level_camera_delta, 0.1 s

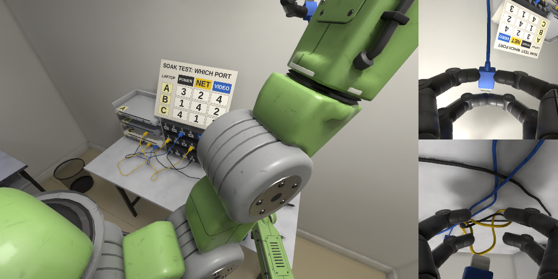R 190 803 406, 8 86 50, -99 0 16, 38, tips 18 -27 131, 18 26 130, -18 26 131, -18 -26 130. L 170 36 390, 0 61 79, -100 0 0, 14, tips 17 13 130, 18 -17 130, -18 -5 131, -18 5 131. Base. Head 25 41. Camera 1653, 0 66 75, 100 0 0

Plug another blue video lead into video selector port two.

R498504486500500500502t500499500i500501500m500501500r500498500 L500500500500500500486t501489493i504520489m500521484r500479485 B500500500 E499500
